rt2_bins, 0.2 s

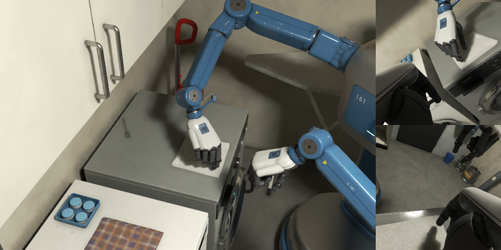R 687 -264 883, -1 0 -100, -2 100 0, 37, tips 21 26 177, 22 107 178, 9 62 105, -14 57 94, -30 56 85. L 628 19 988, 1 -1 -100, -71 71 -1, 29, tips 21 -31 176, 21 -101 178, 9 -62 105, -14 -57 94, -30 -56 84. Camera 1300 740 2044, -35 -68 -64, -89 46 0

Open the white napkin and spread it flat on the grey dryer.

0 129 133 128 128 129 127 185 128 128 128 128 128 128 128 128 128 128 128 128 128 128 128 128 128 128 128 128 128 231 129 124 127 129 132 127 128 128 126 127 128 126 128 128 127
